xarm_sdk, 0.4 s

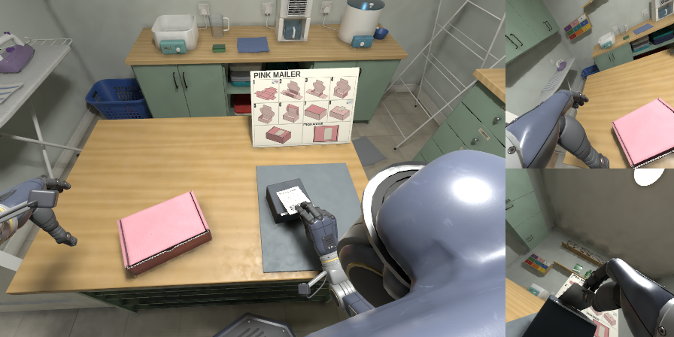R 301 -334 977, 94 -18 -29, 29 -6 96, 0, tips 15 41 124, 24 52 125, 6 53 125, -10 43 56, -22 41 51. L 479 155 1167, 12 -15 -98, -99 6 -13, 96, tips 15 16 120, 21 -110 122, 4 -111 123, -12 -111 120, -28 -108 99. Base. Head -32 52. Camera 95 -40 1592, 52 -33 -79, -53 -85 0
right.set_servo_cartesian([300.9, -334.2, 976.6, 107.1, -0.1, 79.0])
right.set_gripper_position(0)
right.move_thumb(14.7, 41.3, 123.7)
right.move_index(23.8, 51.5, 125.4)
right.move_middle(5.8, 52.7, 124.7)
right.move_ring(-10.0, 43.1, 55.8)
right.move_little(-21.7, 41.0, 51.0)
left.set_servo_cartesian([479.3, 155.4, 1166.6, -172.2, -8.0, -94.7])
left.set_gripper_position(850)
left.move_thumb(14.9, 16.1, 120.4)
left.move_index(20.8, -110.1, 122.1)
left.move_middle(3.8, -110.5, 123.1)
left.move_ring(-12.5, -110.6, 119.7)
left.move_little(-28.4, -107.7, 99.3)
base.move(0.0, 0.0, 0.0)
head.move(-32.1, 51.9)

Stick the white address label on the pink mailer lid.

right.set_servo_cartesian([302.1, -333.2, 986.5, 107.1, -0.1, 79.0])
right.move_thumb(16.0, 52.9, 119.4)
right.move_index(21.6, 44.1, 122.1)
right.move_middle(5.4, 48.6, 122.4)
right.move_ring(-10.1, 43.4, 55.6)
right.move_little(-21.3, 41.0, 51.0)
left.set_servo_cartesian([479.3, 155.3, 1166.6, -172.2, -8.0, -94.7])
left.move_thumb(15.0, 16.4, 121.1)
left.move_index(20.8, -110.3, 122.1)
left.move_middle(3.8, -110.7, 123.1)
left.move_ring(-13.2, -110.1, 119.7)
left.move_little(-28.5, -107.7, 99.3)
base.move(0.1, 0.0, 0.0)
head.move(-32.0, 51.9)
